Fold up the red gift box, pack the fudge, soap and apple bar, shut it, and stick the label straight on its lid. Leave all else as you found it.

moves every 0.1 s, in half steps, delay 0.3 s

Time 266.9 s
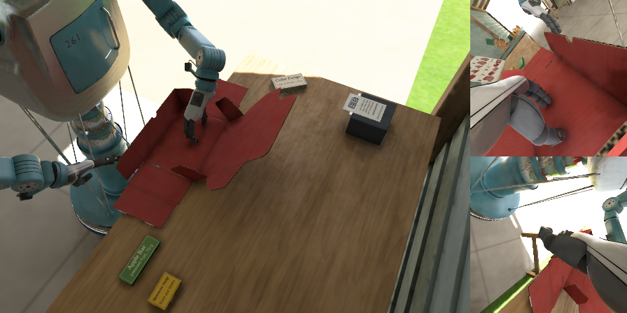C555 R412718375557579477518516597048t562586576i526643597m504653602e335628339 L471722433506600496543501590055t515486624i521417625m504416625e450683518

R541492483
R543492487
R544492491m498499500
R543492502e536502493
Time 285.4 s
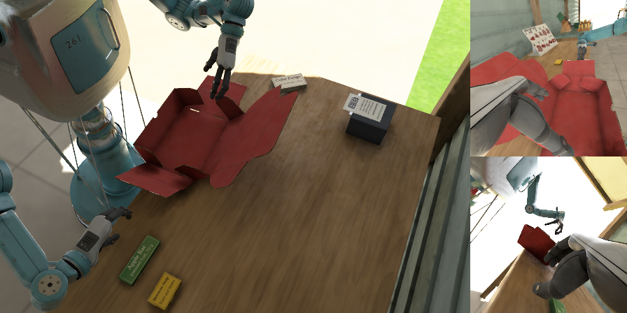C555 R427714348530579553539439569045t515517624i521577625m504576625e363669354 L483685447451586486474501597096t515512623i521395624m504394625e457679521

R504502500 L505506504492480518500
R504500502 L505506504492478518500
R502498501502498501500 L505508504490478517500
R502498501 L504510506488478516500
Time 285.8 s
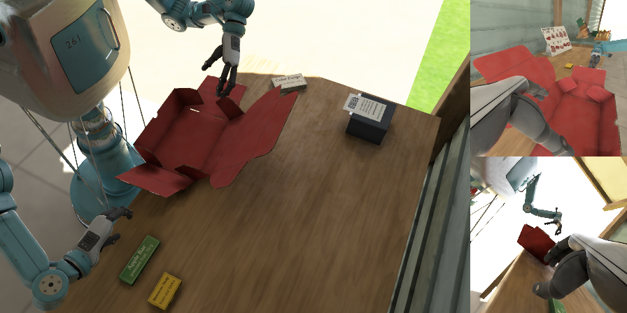C555 R427714348531579554539438568045t515517624i521577625m504576625e364669354 L484685448443578473458500591096t515512623i521395624m504394625e453681523

R504500502 L504512506488476516500e460522501
R504502502501500498500 L502512505487476518500
R504502502 L500514504485476517500
R505500503 L502516505485476517500
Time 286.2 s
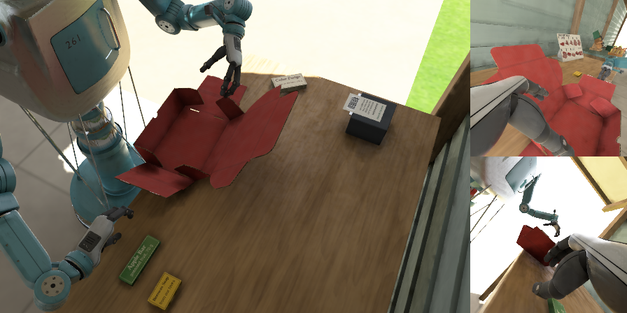C555 R428714348530578555538438568045t515517624i521577625m504576625e365668354 L485687449439567458443500582096t515512623i521395624m504394625e447685525

R506500507503498499500 L500518504484476517500e453516511
R509504515 L500520504482474516500e452512522
R513508524503498497500 L500520504481474518500e453510527
R516508532506498496500 L500522504481474518500e452508522
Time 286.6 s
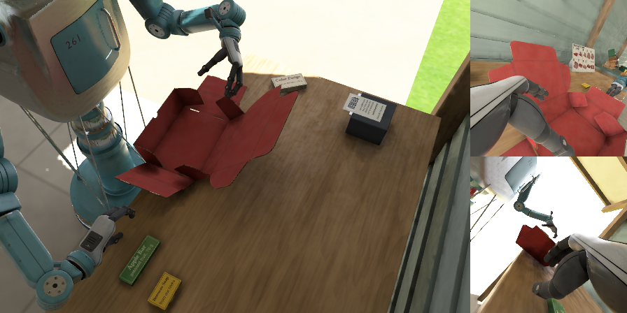C555 R429714349531578555538437568045t515517624i521577625m504576625e366669354 L485689449441554440429500571096t515512623i521395624m504394625e437689525

R519510540508498497500 L500526504479474517500e450508519
R520510542508496497500 L498526504478472514500e451506521
R518508537506496496500 L497526501480474515500e455502521
R512504521 L497518501487484509500e474500512
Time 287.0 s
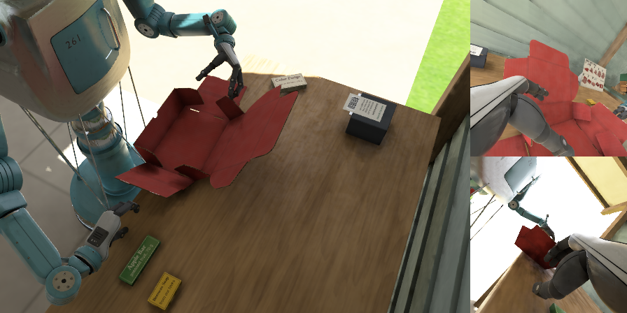C555 R432715354531575558535434566045t515517624i521577625m504576625e368670356 L485693449448537423417499555096t515512623i521395624m504394625e427692530

hold
hold
R500500500
hold
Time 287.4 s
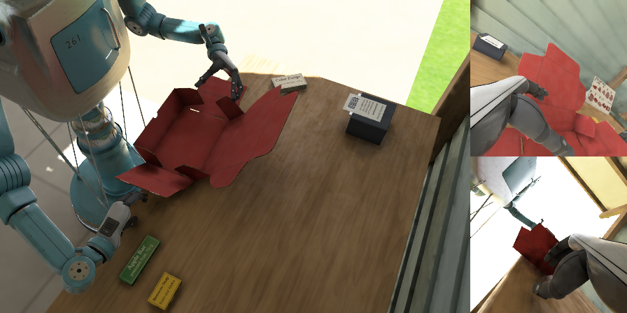C555 R435717361531572562533430564045t515517624i521577625m504576625e369673359 L485697449460521411409497541096t515512623i521395624m504394625e418692534

hold
L501498498
hold
hold
hold
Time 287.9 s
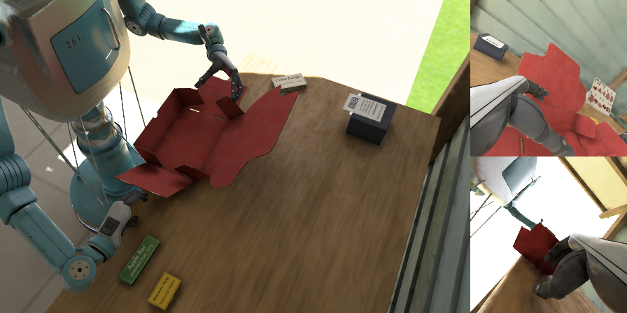C555 R435717362531572562533430564045t515517624i521577625m504576625e369673359 L485697449460521411409497540096t515512623i521395624m504394625e418692534

L498508499
L496516500501500503500
L495514502
L492510503
L487506505
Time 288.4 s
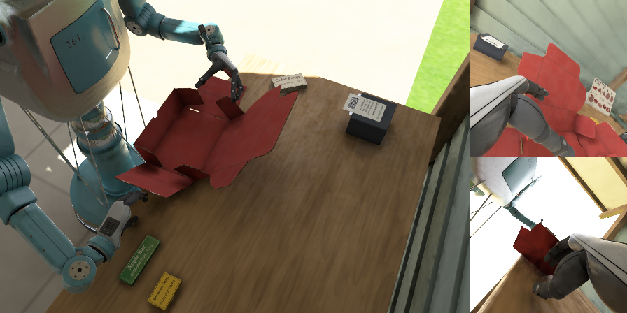C555 R435717361531572562533430564045t515517624i521577625m504576625e369673359 L485698449460521411409497540096t515512623i521395624m504394625e418692534

L483504508499500497500
L479502508498500495500
L477502507498500495500e481496518
L479504508e486494525
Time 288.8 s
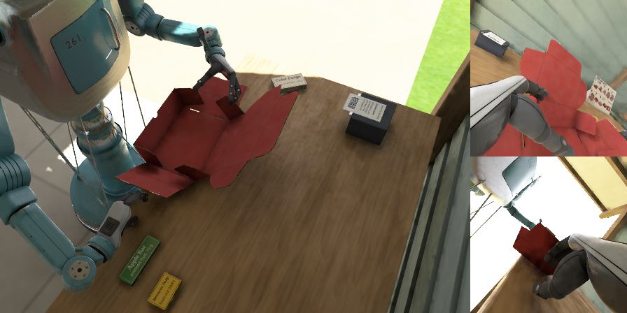C555 R435717361531572562533430564045t515517624i521577625m504576625e369673359 L483700450460520411409496540096t515512623i521395624m504394625e416692534

L481506509499500497500e488494521
L481506507497500497500e485496513
L480508506497500497500
L482510505496500494500m499500501
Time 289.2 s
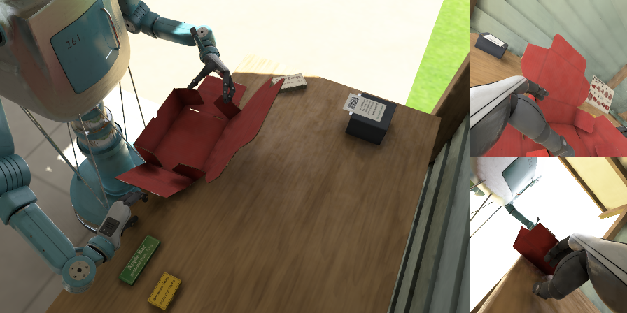C555 R435717361531572562533430564045t515517624i521577625m504576625e369673359 L479701451461521411408500540096t515512623i521395624m505394625e412692538

L484512506495502491500
L490508502497502492500
L497504501499500497500m498501500
hold
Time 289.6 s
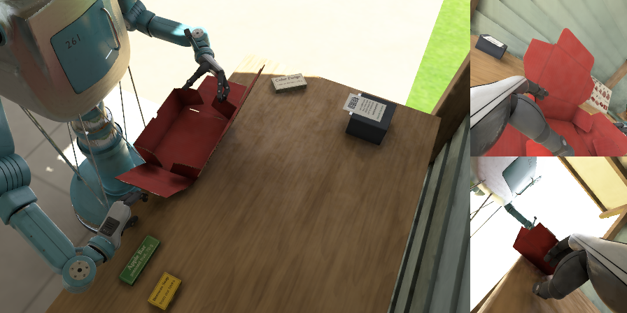C555 R435717362531572562533430564045t515517624i521577625m504576625e369673359 L475702453462520410408504540096t515512623i521395624m505393625e408691539

Lm498501500
hold
Lt500493502i500502501m499503500
L501504498500500500500t500491502i500508501m500509500
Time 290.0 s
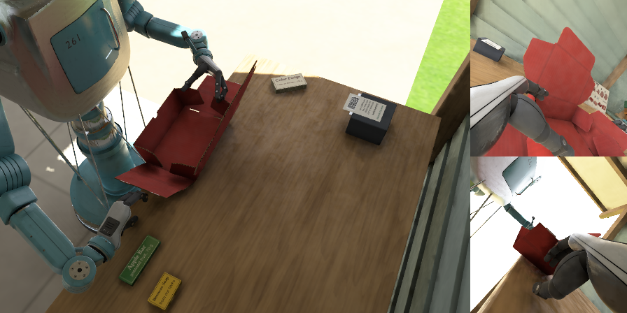C555 R435717361531572562533430564045t515517624i521577625m504576625e369673359 L474703453462521410409508540096t515512623i521395624m504393626e407691539

L504506495499500497500t500492501i500511501m500512500
Lt500495500m500512500
R500500500 Lt500497500i500504500m499505500
Lt499496500i500503500m499504500
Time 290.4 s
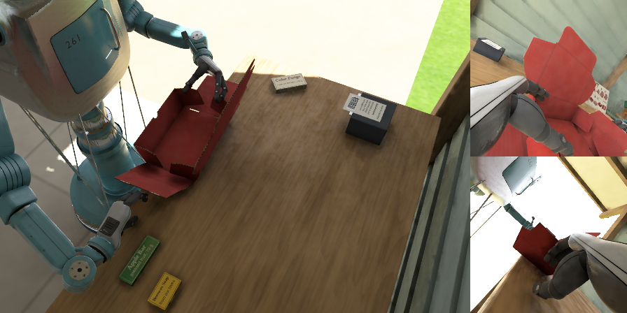C555 R435717362531572562533430564045t515517624i521577625m504576625e369673359 L474703453462521410409509540091t515506625i521400626m505399625e407691538

L500502500t499498500i500499500m499500500
Lt500486501i500509501m499505500
L501506498499500497500t501470499i500519500m499511499
L502508496498500495500t502459495i499527498m499515498e506500501
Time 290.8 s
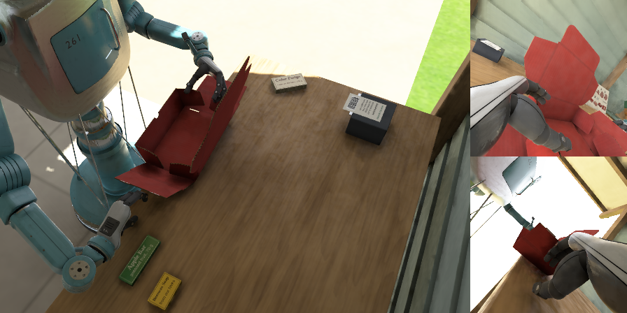C555 R435717362531572562533430564045t515517624i521577625m504576625e369673359 L474704453462521410409510540079t516501625i521407626m505407625e407692538

L502506496t501465492i499524496m500515498e507500503
Lt501472489i500522494m500519497e504500502
L501502498t498521503i501490501m499502502
hold
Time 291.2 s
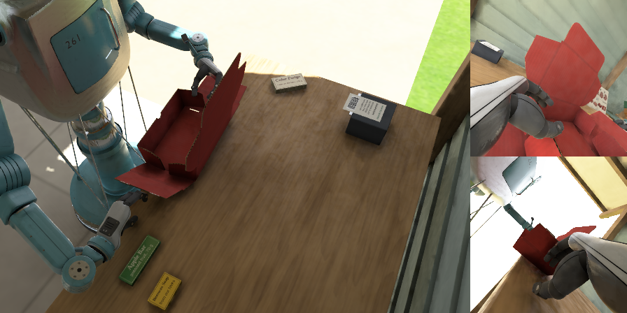C555 R435717362531572562533430564045t515517624i521577625m504576625e369673359 L474705452463521410409512540030t517469623i520429625m505418624e407692537

Lm499493503
R500500500 Lt498515501m499495501
Lt496510500m499496501
Lt495509500
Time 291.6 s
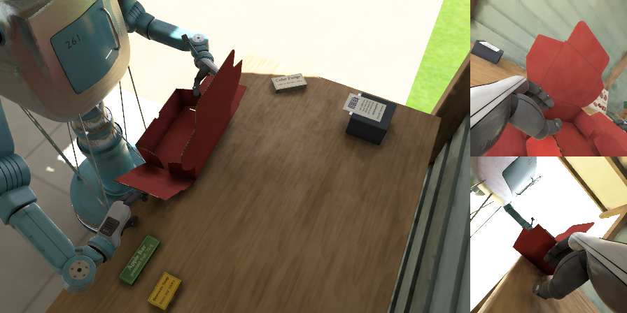C555 R435717362531572562533430564045t515517624i521577625m504576625e369673359 L475704452463520409409513540035t518475624i521426625m504424625e408692538

Lt495508500m499497500
Lt494507500
hold
Lt493506499
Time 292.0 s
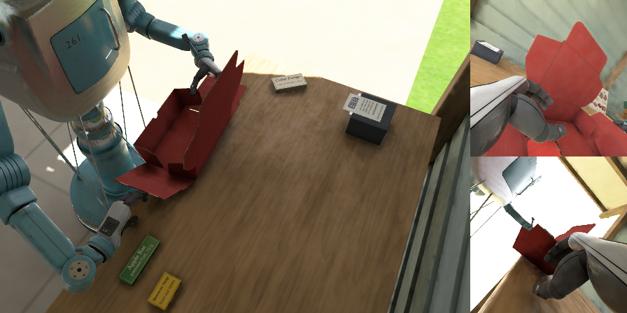C555 R435717362531572562533430564045t515517624i521577625m504576625e369673359 L475704452463521410409512540046t518483624i521423625m504422626e408692538

Lt492505499m498499499
hold
Lt492504500
Lt492504500m499499500
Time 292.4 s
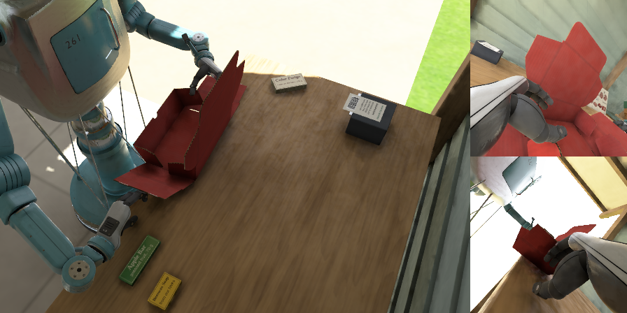C555 R435717362531572562533430564045t515517624i521577625m504576625e369673359 L475704452463521410409512540049t518485624i521423625m504421626e408692538

Lt495495500
Lt497480499
Lt498475498
Lt498476496
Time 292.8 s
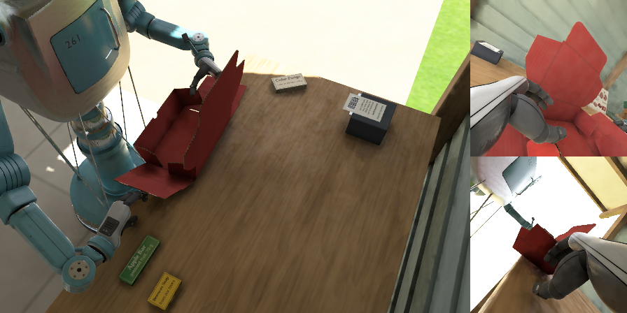C555 R435717362531572562533430564045t515517624i521577625m504576625e369673359 L475704452463521410409512540048t516485625i521423625m504422625e408692538

Lt501478495
Lt500499500
Lt499511502
Lt498517503
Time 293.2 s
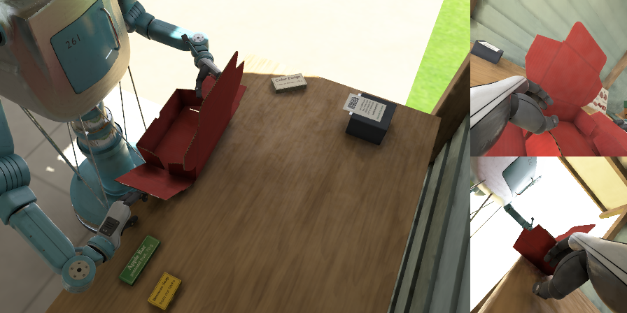C555 R435717362531572562533430564045t515517624i521577625m504576625e369673359 L475704452463521410409513540022t514459622i521423625m504421625e408692538

Lt499512502
Lt499507501
Lt498510501
Lt497513501
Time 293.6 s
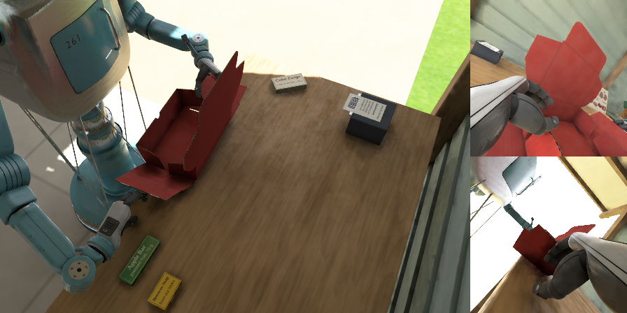C555 R435717362531572562533430564045t515517624i521577625m504576625e369673359 L475704452463521410409513540029t514465623i521423625m504421625e408692538

Lt497515501
Lt496514501
Lt496509501
Lt497500501
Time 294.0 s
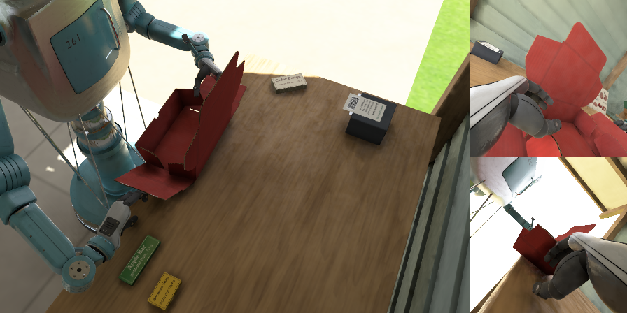C555 R435717362531572562533430564045t515517624i521577625m504576625e369673359 L475704452463521409409513540036t515473624i521423625m504421625e408692538

hold
L498508499497500497500
L497508501494500493500t499493498e498500499
L497508501495500491500t500490497e501500503
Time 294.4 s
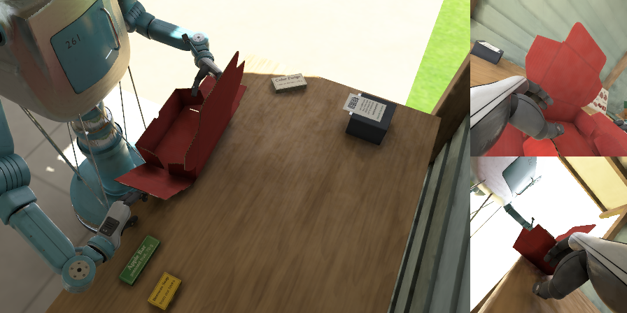C555 R435717362531572562533430564045t515517624i521577625m504576625e369673359 L475704452463521410409512540042t515478626i521423625m504421625e408692538

L498510499496500489500t500489496e500500500
L498508499495500491500t499493496e499500497
L498506499t498499499
Lt496506501
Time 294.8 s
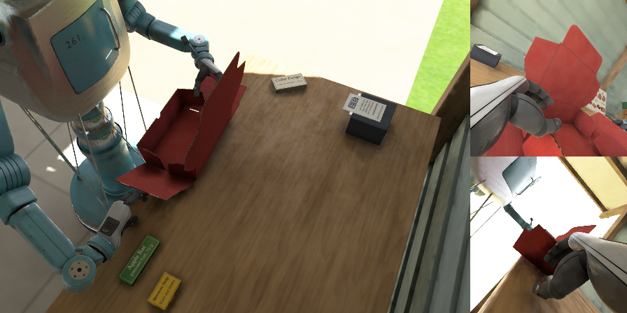C555 R435717362531572562533430564045t515517624i521577625m504576625e369673359 L475705452464520409410519540031t517467623i521423625m504421625e408692538

hold
Lt496507503
Lt499489501
Lt499487500
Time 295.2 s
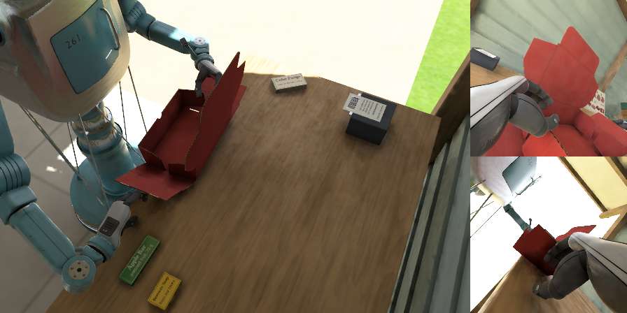C555 R435717362531572562533430564045t515517624i521577625m504576625e369673359 L475705452464520409411522540026t517463621i521423625m504421625e408692538

hold
Lt500495499
hold
hold
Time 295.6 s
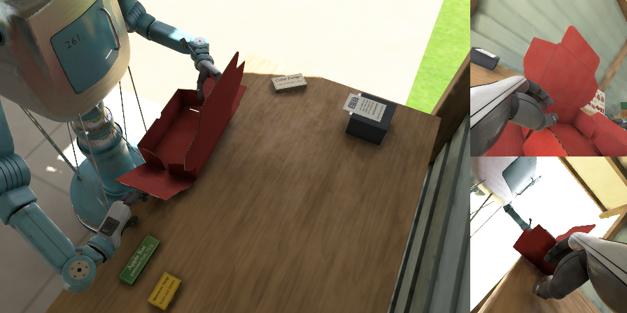C555 R435717362531572562533430564045t515517624i521577625m504576625e369673359 L475706452464520409411522540019t515455623i521423625m504421625e408692538

hold
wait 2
L500504500499500497500
L500508500497500492500e501502498
L502508501494498489500e504502500
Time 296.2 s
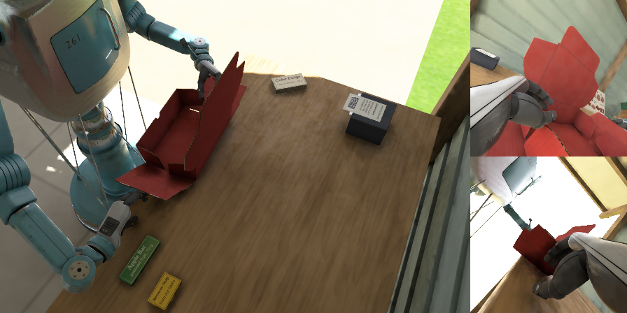C555 R435717362531572562533430564045t515517624i521577625m504576625e369673359 L475706452464520409411522540016t515453622i521423625m504420625e408692537

L502508501494500489500e504500500
L500510500496500489500t499502501e504500495
R500500500 L500510500496500489500e503502495
L498508499496500494500m499499500e502502496
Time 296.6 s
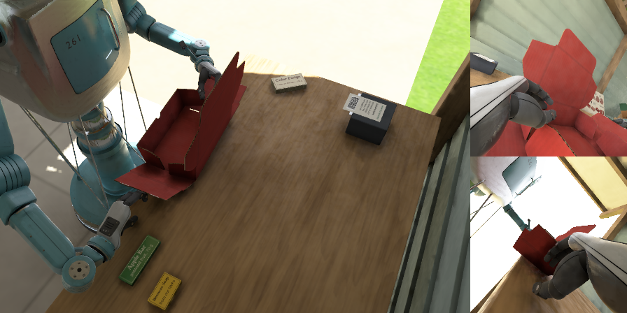C555 R435717362531572562533431564045t515517624i521577625m504576625e369674359 L475706452466519408413530538014t516451622i521423625m504421625e408692537

hold
hold
hold
R504486506
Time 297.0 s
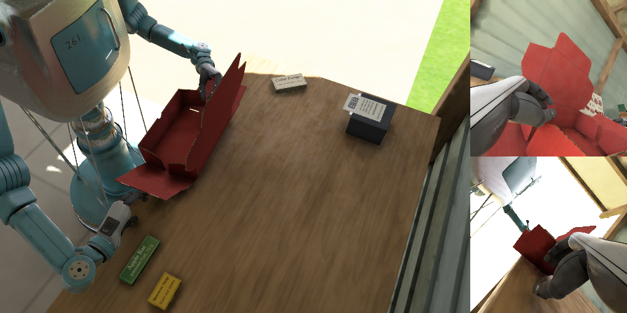C555 R435716362531572562533430564045t515517624i521577625m504576625e369674359 L475707452467519407415536538013t517449621i521423625m504420625e409692536

R510472511503498499500
R509470513e488498497
R510472516503498499500
R508474517503500499500
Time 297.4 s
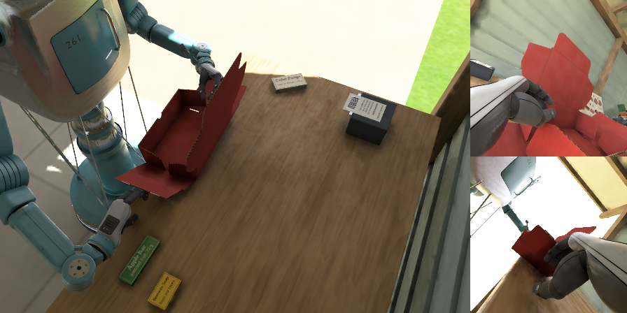C555 R436714362531572562533430564045t515517624i521577625m504576625e368674359 L475707452467519407415536538013t517449621i521423625m503420625e410692537

R508474517503500497500
R509476519503498497500
R511476523
R511478525503498499500
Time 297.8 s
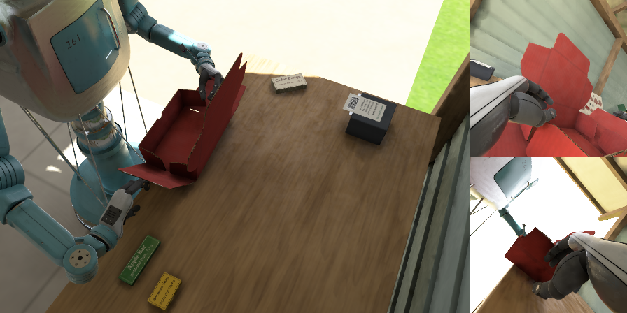C555 R438708366531570564531429563045t515517624i521577625m504576625e365674359 L475707452467519407415537538014t517449621i521423625m503419625e409692536

R511480525505498498500m500501500
R508488517
hold
hold
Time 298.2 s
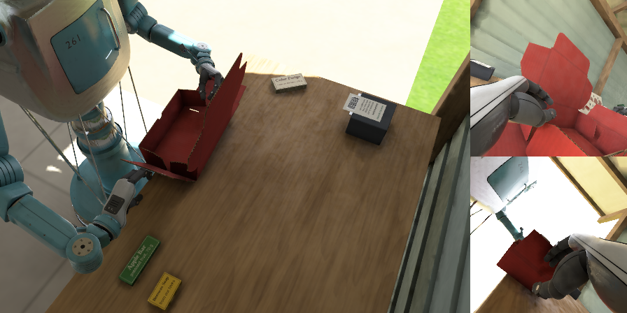C555 R440703371531569566529427562044t515517624i521577625m504576625e364675360 L475707452467519407415537538014t517449621i521423625m503419625e409692536

hold
R507496510500498500500t500494500i500505500m500507500
R514492522501496498500t500489500i500511500m500514500
R516490527501496498500t500488500i500512500m500517499
R514490526502496501500m500514499
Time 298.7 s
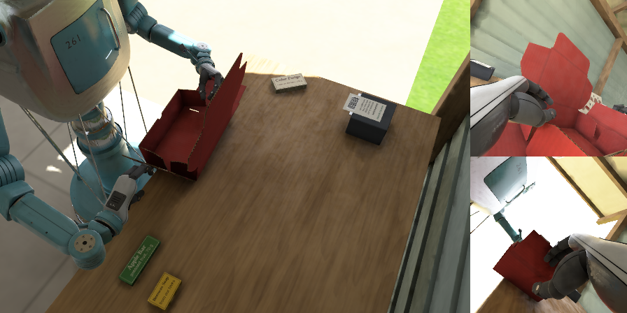C555 R441702372531568567529426561045t515517624i521577625m504577625e364676361 L475707452467519407415537538014t517449621i521423625m503419625e409692536

R512494527502498501500m501509499
R513496528
R513498530m500501500
R514498531m500499501
